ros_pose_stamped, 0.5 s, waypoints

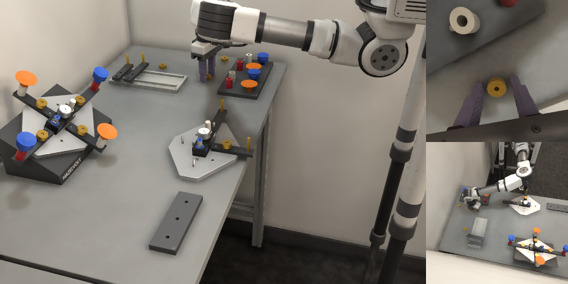R 725 -256 877, -1 0 -100, 24 97 0, 39. Base. Camera 289 1085 1573, 25 -79 -56, -96 -29 -1
pose: {position: {x: 0.7249, y: -0.2565, z: 0.8769}, orientation: {x: -0.123, y: -0.992, z: 0.001, w: 0.003}}
gripper: {position: 0.0389}
base: {forward: 0.0000, left: 0.0000, turn_left: 0.000}

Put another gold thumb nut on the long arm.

pose: {position: {x: 0.7249, y: -0.2565, z: 0.8771}, orientation: {x: -0.123, y: -0.992, z: 0.001, w: 0.003}}
gripper: {position: 0.0000}
